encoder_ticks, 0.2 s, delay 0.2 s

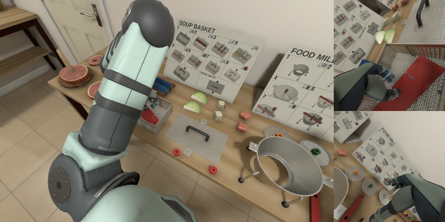R joints 170 36 22 107 44 -22 -30, 502 -287 257, 0 0 -100, 100 0 0, 81, tips 13 -10 103, 18 89 104, 3 89 105, -11 90 102. L joints 132 -1 -58 124 -61 0 -42, 391 367 36, -18 5 -98, -94 27 19, 26, tips 12 -20 105, 20 -58 105, 6 -59 105, -8 -34 56. Torso joints 679. Base. Head 38 52. Camera 113 46 545, 48 37 -79, 61 -79 0
3984,2453,2304,3264,2553,1793,1703,81,13,-10,103,18,89,104,3,89,105,-11,90,102,3547,2040,1391,3454,1358,2043,1573,26,12,-20,105,20,-58,105,6,-59,105,-8,-34,56,679,0,0,2048,2477,2642

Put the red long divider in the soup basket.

3984,2452,2304,3264,2553,1793,1704,81,13,-10,103,18,89,104,3,89,105,-11,90,102,3525,2038,1401,3455,1371,2052,1573,26,12,-20,105,20,-58,105,7,-59,105,-8,-33,56,679,0,0,2048,2477,2642
